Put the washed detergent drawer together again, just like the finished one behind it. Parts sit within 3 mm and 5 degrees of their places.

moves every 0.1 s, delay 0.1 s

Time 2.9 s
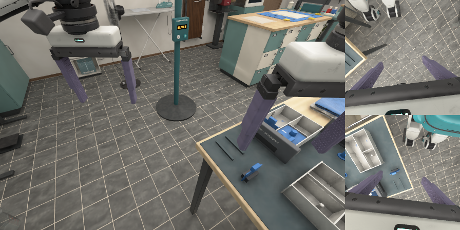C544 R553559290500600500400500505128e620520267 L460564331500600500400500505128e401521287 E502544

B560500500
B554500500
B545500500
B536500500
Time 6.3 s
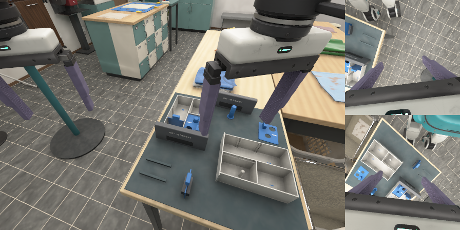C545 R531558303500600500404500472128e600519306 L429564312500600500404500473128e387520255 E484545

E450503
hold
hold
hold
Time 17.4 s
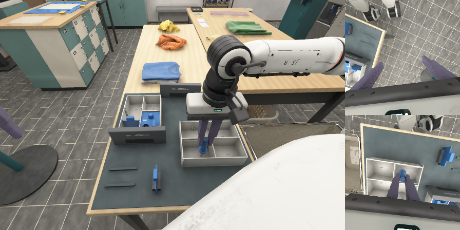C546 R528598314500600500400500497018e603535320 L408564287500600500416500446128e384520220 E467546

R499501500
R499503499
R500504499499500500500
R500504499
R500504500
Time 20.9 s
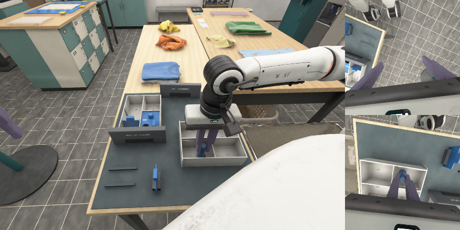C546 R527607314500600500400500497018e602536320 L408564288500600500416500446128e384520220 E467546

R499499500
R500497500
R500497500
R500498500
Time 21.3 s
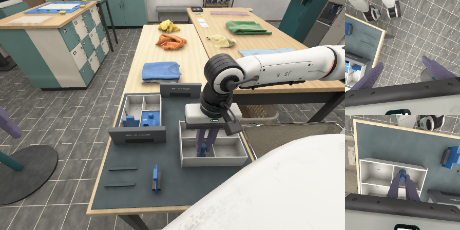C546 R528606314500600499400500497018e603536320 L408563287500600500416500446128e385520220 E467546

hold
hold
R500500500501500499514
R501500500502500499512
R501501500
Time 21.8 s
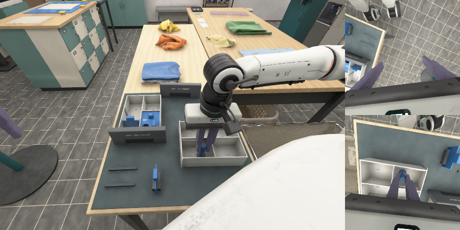C546 R527606314501600500400501497021e602536320 L408564287500600500416500446128e384520220 E467546

hold
hold
hold
hold
R500496499
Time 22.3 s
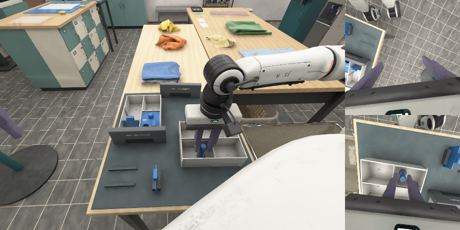C546 R528606314501600501400501497030e602536320 L408564287500600500416500446128e385520220 E467546

R500491499
R500485500
R500482501
R500485501
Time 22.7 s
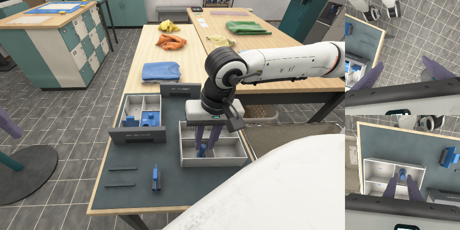C546 R528601314501600501400501497030e602535320 L408564287500600500416500446128e385520220 E467546

R500489501
R500494501
hold
hold
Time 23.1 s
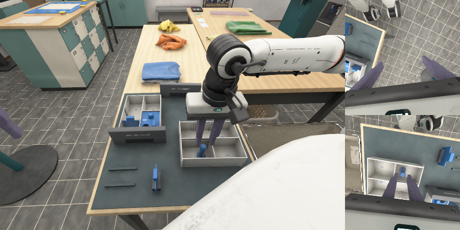C546 R528597314501600501400501497030e602534320 L408564287500600500416500446128e385520220 E467546

R502501507
R505501515500501500500
R509502525
R510502532500501500500
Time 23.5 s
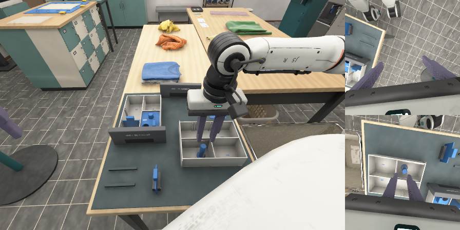C546 R529598319501600500400501498030e604534319 L408564287500600500416500446128e385520220 E467546

R511501534500502500500
R512501534500502500500
R513501535
R512500536501502500500
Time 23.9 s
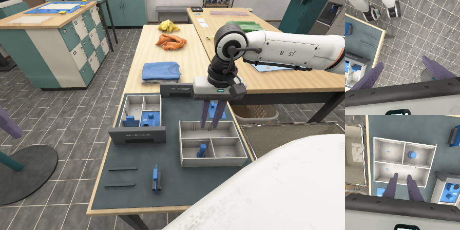C546 R534598334500600499400500500030e607535316 L408564287500600500416500446128e385520220 E467546

R511501536501502500500
R511502535
R510501535501501500500
R510501534501502500500e494497504
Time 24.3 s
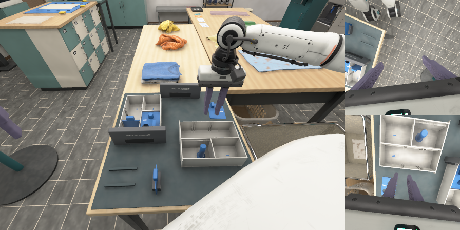C546 R539599350500600500400500502030e607536316 L408564287500600500416500446128e384520220 E467546

R511502533500502500500
R512504533500502500500
R511509533501501500500
R511512532
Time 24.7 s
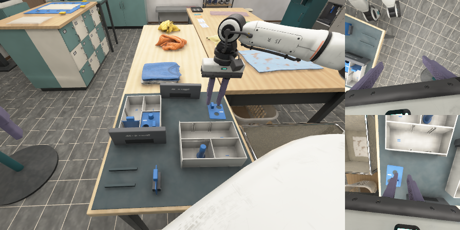C546 R544601364500600499400500505030e604536319 L408564287500600500416500446128e384520220 E467546

R510516527
R507520522
R505520513
R502517505
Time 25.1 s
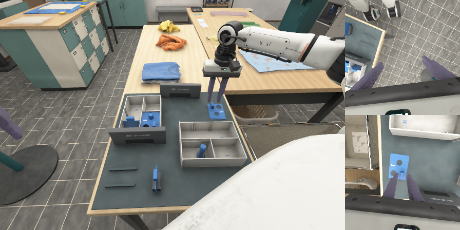C546 R548608375500600499400500505030e601537321 L408564287500600500416500446128e384520220 E467546

R500509501
R500503500
hold
hold
R500501500500500500503
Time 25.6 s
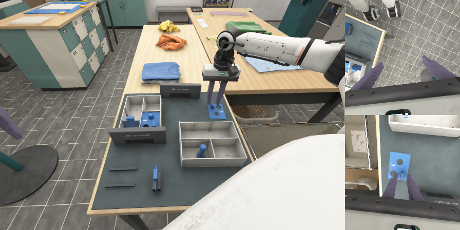C546 R548612376500600500400500505030e600539322 L408564287500600500416500446128e384520220 E467546

R500503500500500500496
R500505500
R500506500500500500494
R500507500
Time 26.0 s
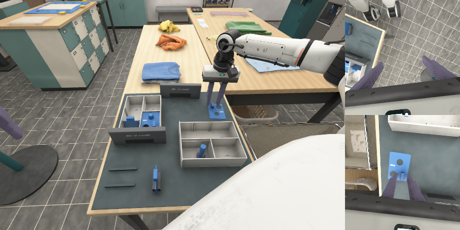C546 R548614376500600500400500505033e600539322 L408564287500600500416500446128e384520220 E467546

R500507500500500500489
R500506500
R500505500
hold
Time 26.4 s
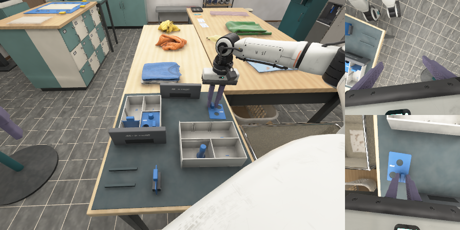C546 R549616376500600500400500505022e600540322 L408564287500600500416500446128e384520220 E467546

hold
R500500500500500500478
hold
hold
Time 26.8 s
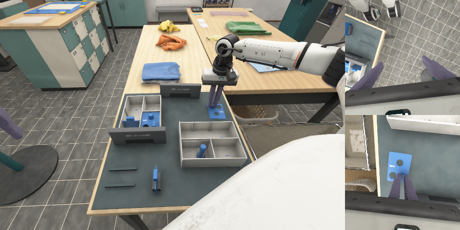C546 R549617376500600500400500505011e600540322 L408564287500600500416500446128e384520220 E467546

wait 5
R500493500
R500484499
R500476499
R500471498
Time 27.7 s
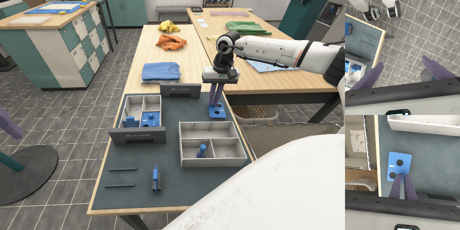C546 R548614376500600500400500505011e600539321 L408564287500600500416500446128e384520220 E467546

R499470496500498500500e501490499 Le500500499
R497472493500496500500
R494476486500493500500
R491481480499489499500
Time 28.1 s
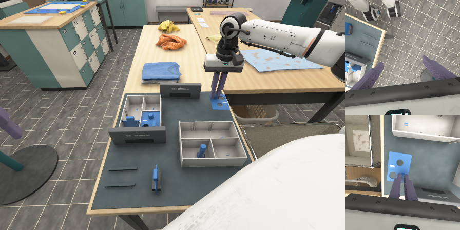C546 R548600374500600501400500502011e602535321 L408564287500600500416500446128e384520220 E467546

R490486477499487499500
R489490476499486500500
R489494477500485500500
R488498477500484500500
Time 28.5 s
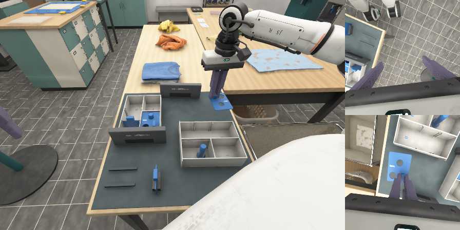C546 R544594364501600500401501483011e604534319 L408564287500600500416500446128e385520220 E467546

R488501477499483500500
R488502477499483500500
R488500478499484500500
R489499478499484500500
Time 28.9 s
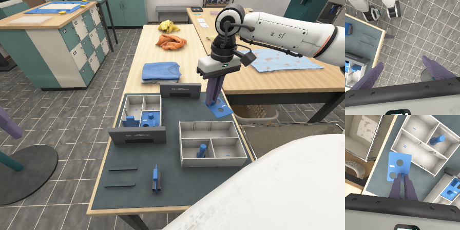C546 R538594354501600501409501459011e604534319 L408564287500600500416500446128e384520220 E467546

R489500478499484501500
R488500478500484501500
R488500478500484500500
R488500477499484500500
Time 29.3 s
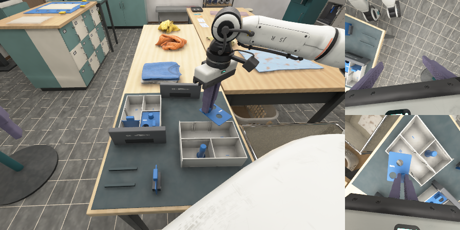C546 R533593344500600501422501438011e604534319 L408564287500600500416500446128e384520220 E467546

R489500477499483500500e495496503
R490500478500483500500
R490499478500484500500
R489499478499484500500
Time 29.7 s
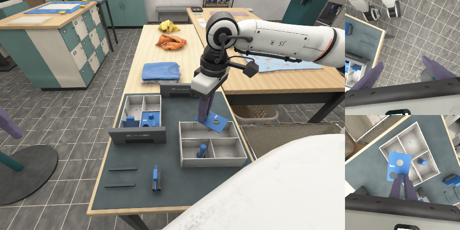C546 R528594334500600501440501420011e602533320 L408564287500600500416500446128e384520220 E467546

R489499478499484500500
R489499478500484500500
R489499478500484500500
R488500478499484500500
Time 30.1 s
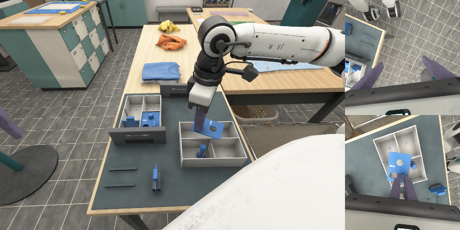C546 R523593325500600501462501408011e598533323 L408564287500600500416500446128e384520220 E467546

R488500478499484500500
R488501478500484500500e486494507
R490503480500484500500
R492506484500486500500
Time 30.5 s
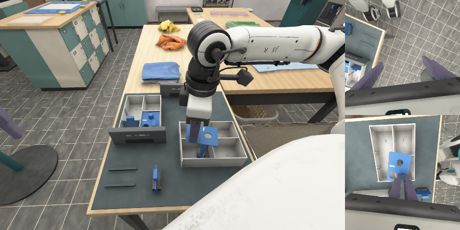C546 R518593315501600501486501401011e592531326 L408563287500600500416500446128e385520220 E467546

R495510490499491500500
R498513496499495500500
R499509499
hold
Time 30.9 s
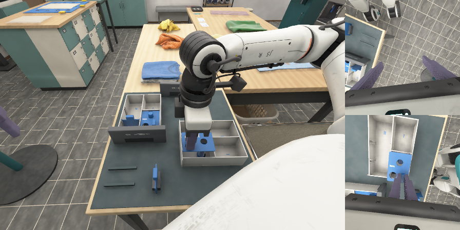C546 R516596310501600500501500400011e588531328 L408562287500600500416500446128e385519220 E467546

hold
hold
R500501500
R501502500500500501500
R501502499
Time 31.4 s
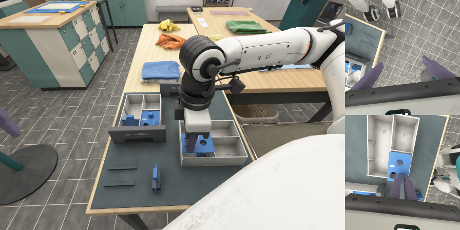C546 R516597310501600500502500400011e588531328 L408562287500600500416500446128e385519220 E467546

R501502499
R500503499
R500503500
hold
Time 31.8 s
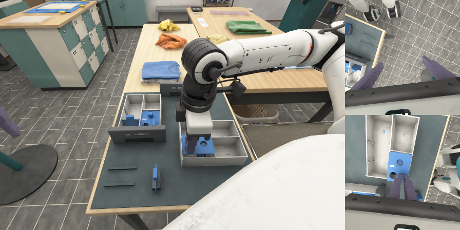C546 R516598310500600500502500400011e589532328 L408562287500600500416500446128e385519220 E467546

hold
hold
R501501499
R501502499
R501503499
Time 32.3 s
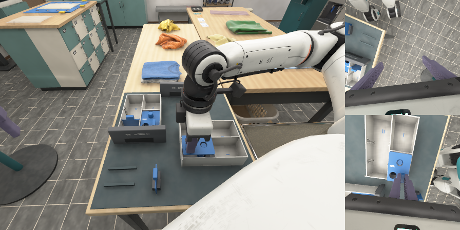C546 R516599309500600500502500400011e589532328 L408562287500600500416500446128e385519220 E467546

R500503499
R500503500
R500504500
R500504500
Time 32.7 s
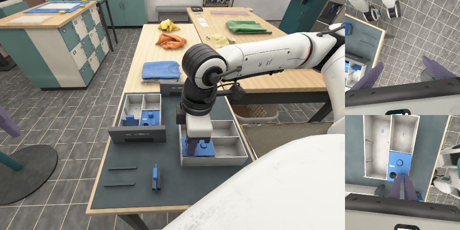C546 R516600309500600500502500400011e590533328 L408562287500600500416500446128e385519220 E467546

R500503500
hold
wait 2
R500501501
R500502501501499500500
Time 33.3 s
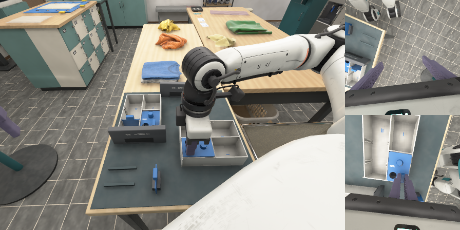C546 R516601309500600500502500400011e589533328 L408562287500600500416500446128e385519220 E467546

R500502500
R500503500
R500504500
R500503500
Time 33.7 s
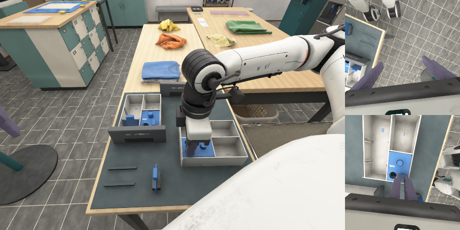C546 R516602309500600501503501400011e589534328 L408562287500600500416500446128e385519220 E467546

R500503500
R500503500
hold
hold
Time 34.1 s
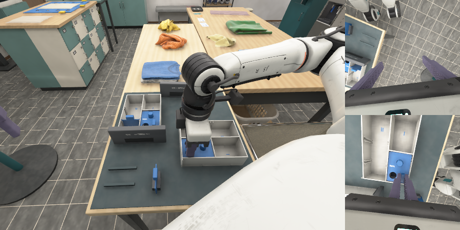C546 R516604309500600501503501400011e589534328 L408562287500600500416500446128e385519220 E467546

R500501500
R500502500
R500503501
R500505501
hold
R500506500500500501500
R500507500
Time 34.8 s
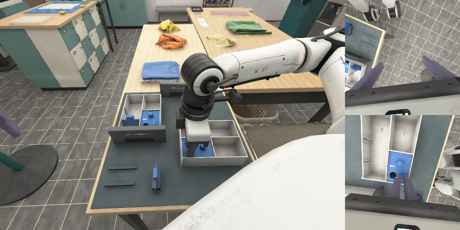C546 R516604310500600501503501400011e589535328 L408563288500600500416500446128e385519221 E467546

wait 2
R500505500
R500503500
R500502500
R500500500
R500498500
R500496500
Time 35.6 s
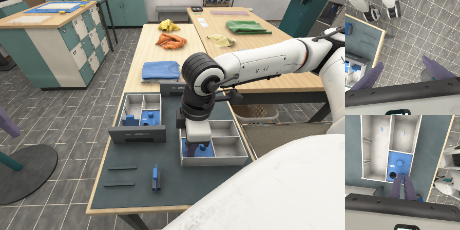C546 R516603309500600500503500400011e589535328 L408562287500600500416500446128e385519220 E467546

hold
hold
hold
R500501500
R500502500
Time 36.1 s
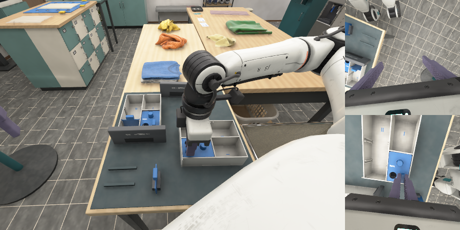C546 R516603309499600501503501400011e590534328 L408562287500600500416500446128e385519220 E467546

R500503500
R500503500
R500503500
R500503500
